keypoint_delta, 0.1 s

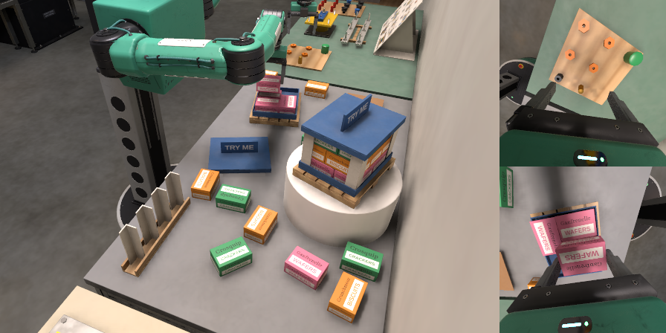R 72 645 1222, -2 100 -1, -99 -2 14, 84. L 235 638 1662, 0 100 1, 100 0 -4, 103. Base. Camera 778, 0 66 75, 100 0 0

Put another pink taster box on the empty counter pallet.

R507501539496499502511501502 L500500500 B500500500
